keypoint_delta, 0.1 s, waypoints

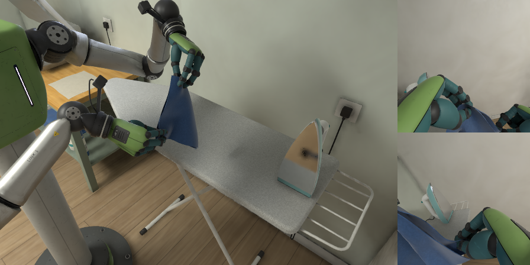R -98 490 592, 62 52 59, 68 1 -73, 0, tips 14 42 125, 24 49 125, 6 48 125, -10 43 56, -22 42 51. L -45 371 662, -16 80 -58, -81 23 54, 0, tips 15 -41 124, 25 -51 124, 5 -52 124, -10 -43 56, -22 -42 51. Camera 1590, 0 63 77, 100 0 0

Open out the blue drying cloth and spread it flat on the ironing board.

R499501499501499500501499500t505533483i495483492m499486491r500500500l500500500 L499499500498501502506499497t504471485i496511495m501513493r500500500l500500500
